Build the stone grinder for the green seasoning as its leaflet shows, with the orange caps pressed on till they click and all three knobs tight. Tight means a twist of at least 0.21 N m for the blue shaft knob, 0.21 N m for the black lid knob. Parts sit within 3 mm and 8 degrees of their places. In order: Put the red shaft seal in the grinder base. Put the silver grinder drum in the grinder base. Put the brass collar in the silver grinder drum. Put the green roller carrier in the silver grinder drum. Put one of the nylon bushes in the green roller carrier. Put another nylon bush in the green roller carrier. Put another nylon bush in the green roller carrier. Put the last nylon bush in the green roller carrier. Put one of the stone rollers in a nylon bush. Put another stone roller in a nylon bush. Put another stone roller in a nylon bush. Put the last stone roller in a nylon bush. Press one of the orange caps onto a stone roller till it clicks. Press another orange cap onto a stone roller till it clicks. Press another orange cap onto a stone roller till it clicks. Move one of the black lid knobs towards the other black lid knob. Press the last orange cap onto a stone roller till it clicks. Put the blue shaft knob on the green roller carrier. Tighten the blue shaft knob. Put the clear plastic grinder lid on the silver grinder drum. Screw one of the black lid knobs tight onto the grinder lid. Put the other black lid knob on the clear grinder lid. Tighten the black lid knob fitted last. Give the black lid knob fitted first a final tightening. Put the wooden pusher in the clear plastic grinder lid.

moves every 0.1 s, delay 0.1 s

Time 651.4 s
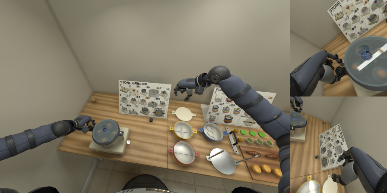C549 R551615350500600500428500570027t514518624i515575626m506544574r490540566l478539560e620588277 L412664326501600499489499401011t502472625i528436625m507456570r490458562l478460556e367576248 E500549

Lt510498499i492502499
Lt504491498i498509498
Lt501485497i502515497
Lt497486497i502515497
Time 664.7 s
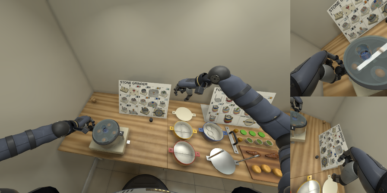C549 R551615350500600500428500570027t514518624i515575626m506544574r490540566l478539560e620588278 L412665326501600499490499401005t501469625i530442625m507456570r490458562l478460556e367576248 E500549

Lt510506499i490492500
Lt516506499i485493500
Lt515503500i487497500
Lt509497499i493504499
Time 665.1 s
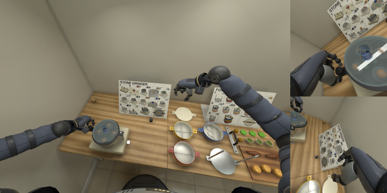C549 R551615350500600500428500570027t514518624i515575626m506544574r490540566l478539560e620588278 L412665326501600499489499401017t512475624i519431625m507456570r490458562l478460556e367576248 E500549

Lt503490498i499511498
Lt501485497i502515497
Lt497486498i502514497
Lt497487497
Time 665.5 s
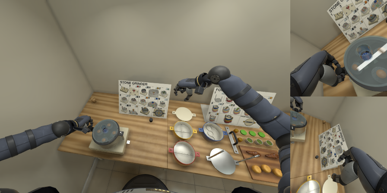C549 R551615350500600500428500570027t514518624i515575626m506544574r490540566l478539560e620588278 L413665326501600499489499401011t517472624i515436625m507456570r490458562l478460556e367576248 E500549

Lt496487497i503514496
Lt496486497i504514496
Lt496485497i506515496
Lt496483497
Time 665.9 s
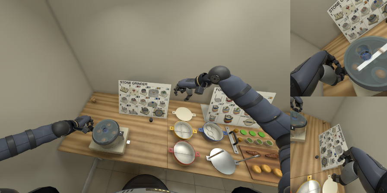C549 R551615350500600500428500570027t514518624i515575626m506544574r490540566l478539560e619588278 L413665326501600499489499401011t513472625i518436626m507456570r490458562l478460556e366576248 E500549

Lt497482497i503515496
Lt499482497i501515496
Lt501482497
Lt496496499i504501500
